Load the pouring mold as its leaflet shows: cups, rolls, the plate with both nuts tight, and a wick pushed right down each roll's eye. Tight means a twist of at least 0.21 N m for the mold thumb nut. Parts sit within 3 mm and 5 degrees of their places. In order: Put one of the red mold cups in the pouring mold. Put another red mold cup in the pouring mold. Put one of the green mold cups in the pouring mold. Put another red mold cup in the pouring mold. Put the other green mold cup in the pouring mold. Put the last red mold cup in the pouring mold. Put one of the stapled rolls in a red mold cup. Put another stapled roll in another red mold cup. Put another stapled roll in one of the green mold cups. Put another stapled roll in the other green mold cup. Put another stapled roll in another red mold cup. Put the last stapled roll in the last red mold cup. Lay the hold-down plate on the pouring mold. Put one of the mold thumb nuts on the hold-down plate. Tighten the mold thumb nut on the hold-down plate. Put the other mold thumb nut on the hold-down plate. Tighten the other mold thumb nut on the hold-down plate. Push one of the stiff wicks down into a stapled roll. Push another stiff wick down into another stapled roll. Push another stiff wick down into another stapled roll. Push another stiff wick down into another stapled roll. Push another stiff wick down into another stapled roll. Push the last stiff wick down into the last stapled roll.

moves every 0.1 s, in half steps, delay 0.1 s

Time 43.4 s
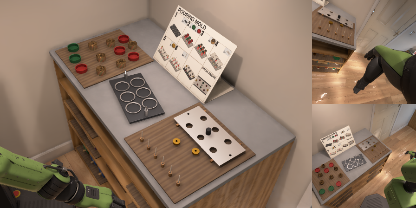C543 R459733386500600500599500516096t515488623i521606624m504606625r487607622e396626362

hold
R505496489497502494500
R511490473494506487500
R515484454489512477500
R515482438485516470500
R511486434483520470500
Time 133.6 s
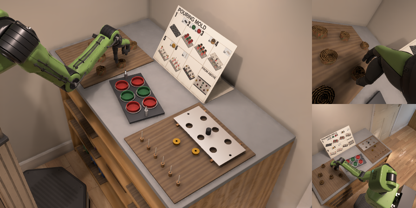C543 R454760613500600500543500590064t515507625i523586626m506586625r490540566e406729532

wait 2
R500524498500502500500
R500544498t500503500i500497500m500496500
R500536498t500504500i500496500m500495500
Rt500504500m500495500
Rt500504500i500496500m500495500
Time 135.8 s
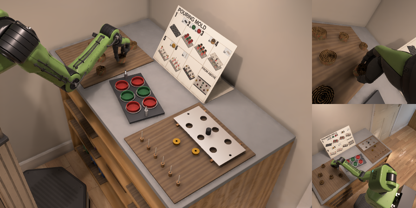C543 R455756612500600500544500590042t515516625i524573625m506574625r490541561e407729532

R546472425500528500500
R555492411500534500500r500501497
R556498407498536500500
R556500409498538502500
R555500413500540500500
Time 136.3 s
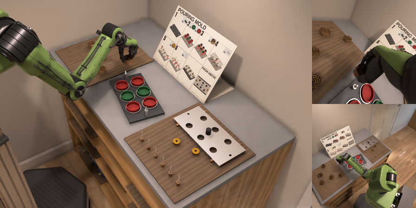C543 R466747593500600500565500576042t515516625i524573625m506574625r490542556e414733520

R548502424500534500500
R536500442498526500500
R521498468498514500500
hold
hold
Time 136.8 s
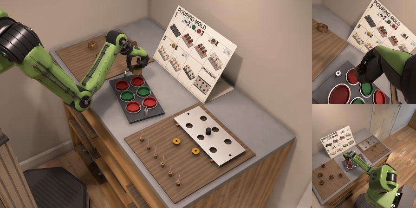C543 R477747576500600500583500556042t515516625i524573625m506574625r490542556e422734507

hold
hold
hold
hold
R500500500
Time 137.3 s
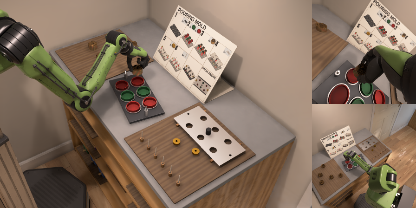C543 R477747576500600500583500556042t515516625i524573625m506574625r490542556e422734507

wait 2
R500524500
R498548500500498500500
R498556500500496500500
R498548502
R498538502
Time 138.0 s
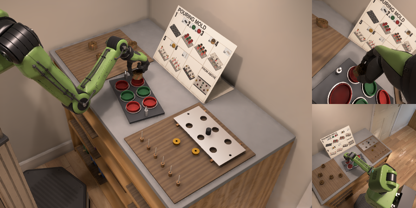C543 R477755576500600500582500558042t515516625i524573625m506574625r490542556e419735505

R500528500500498500500
R500524500
R500522500t501514498i499493499m500492498r500501500
R500514500t500505500i500498500m500497500r500501500
Rt500499500i500501500m500501500r500499500
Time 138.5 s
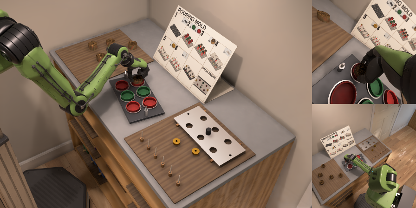C543 R477763576500600500581500559042t515516625i524573625m506574625r490543556e417736503

Rt500498500i500502500m500502500r500499500
R500502500500500500500t500497500i500504500m500504500
Rt500497500i500505500m500505500
Rt500495500i500510500m500509500r500499504
Rt500497500i500507500m500509501r500498506
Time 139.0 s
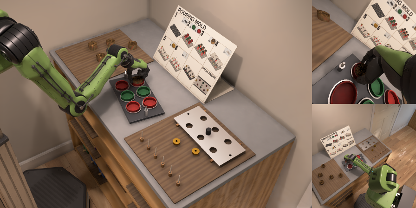C543 R477764576500600500581500559049t515512625i524577625m506577625r490542556e417737503

Rt500499500m500507500r500498506
Rm500501500r500499506
Rm500498500
hold
Rr500500501
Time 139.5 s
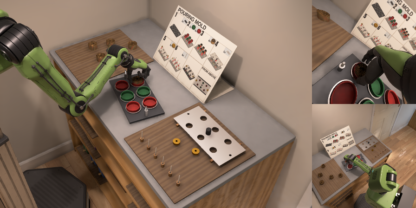C543 R477764576500600500581500559059t515510625i524583625m506585625r490540564e417737503

hold
Rr500500501
R500494500
R500470500
R496444500500502500500t500497500i499503500m500503500
R482428504500498500500
R463430508500490500500
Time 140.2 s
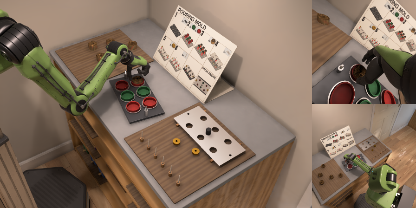C543 R477758576500600500581500558059t515510625i524584625m506584625r490540566e418736504

R433452513500478500500
R409478518500468500500
R398496521500462500500
R400500521500462500500
R415500517500468502500
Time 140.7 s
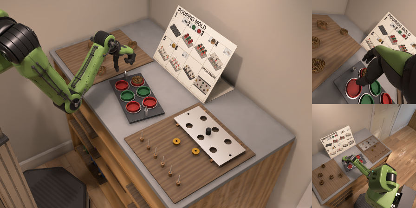C543 R458747579501600500567499574064t515507625i523586625m506586625r490540566e408738509

R437500515498474502500
R465502508
hold
R498500502500500500500
hold
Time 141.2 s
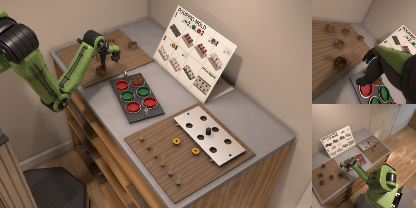C543 R445748582500600500552500586064t515507625i523586625m506586625r490540566e397739512

B500500501
R498500500500500500500 B500500511
B500500528
R498500502 B500500544
B500500549
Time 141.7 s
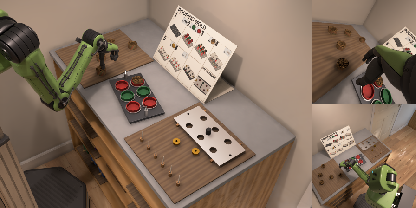C543 R442748585500600500549500587064t515507625i523586625m506586625r490540566e397739514

B500500543
B500500526
hold
R502500498
hold
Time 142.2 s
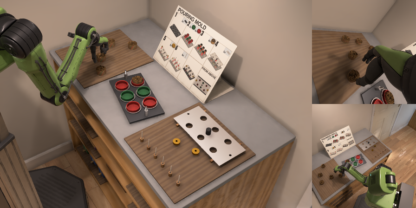C543 R430748597500600500537500593064t515507625i523586625m506586625r490540566e395739521

hold
hold
R500526500
R500552500
R500560500
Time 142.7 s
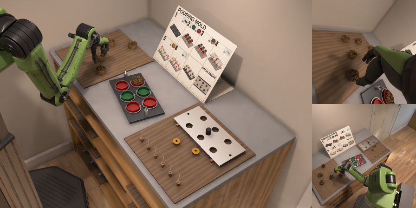C543 R431749597500600500538500593064t515507625i523586625m506586625r490540566e394740520

R500550500500502500500
R500530500
R500510500
hold
hold
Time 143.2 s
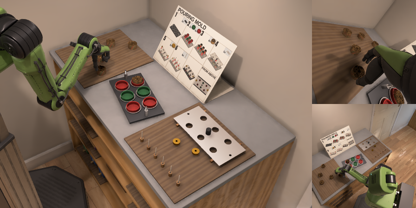C543 R431760597500600500539500592064t515507625i523586625m506586625r490540566e392741516

hold
R498524500
R496544502t500503500i500496500m500496500
R496536500t500504500i500495500m500495500
Rm500495500
Rt500504500i500495500m500495500
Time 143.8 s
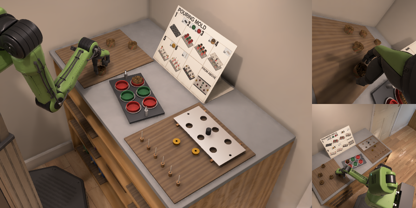C543 R431766597500600500539501592059t515509625i523583625m506583625r490540566e391741514

Ri500495500m500495500
Rt500504500i500495500m500495500
Rt500504500i500495500m500495500
Rt500504500i500495500m500495500
Rt500504500i500495500m500495500
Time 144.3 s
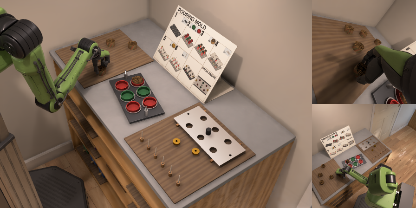C543 R431766597500600500539500592046t515514625i523576625m506576625r490540566e391741513

Rt500500499i500495500m500499500
Rt500502500i500499500m500499500
Rt500509499i500497500m500496499r500501499
Rt501517498i500495499m500493498r500500497
Rt501519497i499492498m500491497
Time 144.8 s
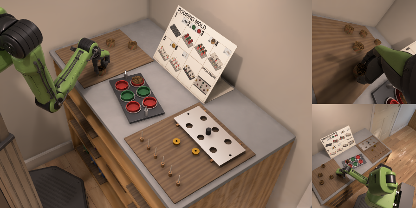C543 R431766597500600500539500592043t515515625i523573626m506573626r490540566e391741513

Rr500500497
R500496502t501519497i499490498m500489497r500500497
R500472502
R502442500t501516497i499492498m500491497r500500497
R507422493t501514498i499494499m500492498r500501497
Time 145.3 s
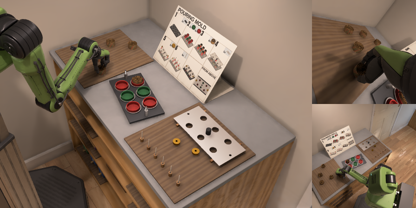C543 R431764597500600500539500592040t515516625i524571625m506572625r490540561e391741514

R516420482500508500500
R536442462500522500500t501516497r500501497
R556470442500534500500t502517497i499492499r500501498
R569488428500542500500t501515498i499493499
R572496426500546500500t501514498r500501499
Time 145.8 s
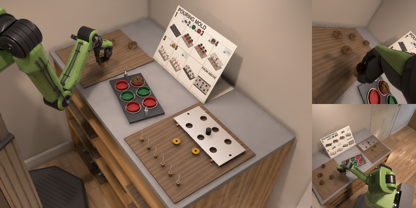C543 R438748590500600500551500586040t515517624i523572626m507573626r490541557e401740514

R572500428500548500500r500501499
R569500432500546500500r500501499
R558500441498540500500
R543500453498532500500
R525498473500518500500
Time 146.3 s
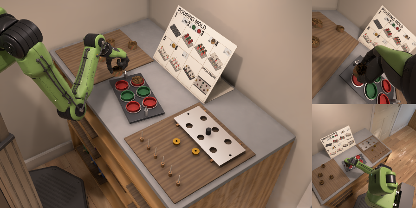C543 R455748572500600500582500558041t515516625i523572626m507572626r490543556e417738497

hold
R502500500
hold
hold
R500500500500500500500
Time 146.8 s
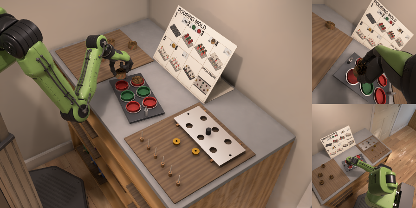C543 R459747568500600500586500551041t515516625i523572626m507572626r490543556e421737494

hold
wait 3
R502524498500498500500
R502546498498494500500
R502554498498492500500
R500548500500494500500
